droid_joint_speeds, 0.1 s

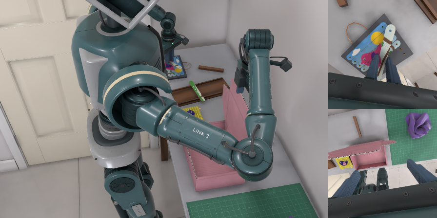R joints 83 51 -58 121 -79 115 -108, 361 -207 386, 0 0 -100, 0 -100 0, 110. L joints 75 89 -116 106 76 -51 -35, 292 471 65, 0 0 -100, -84 -54 0, 17. Torso joints 503. Base. Camera -36 -935 1141, 15 71 -69, 97 -23 -3

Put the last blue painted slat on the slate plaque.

[0.00, 0.00, 0.00, 0.00, 0.00, 0.00, 0.00, 0.00, -0.08, 0.09, 0.01, 0.00, 0.00, 0.09, -0.84, 0.88, 0.000, 0.000, 0.000, 0.00]
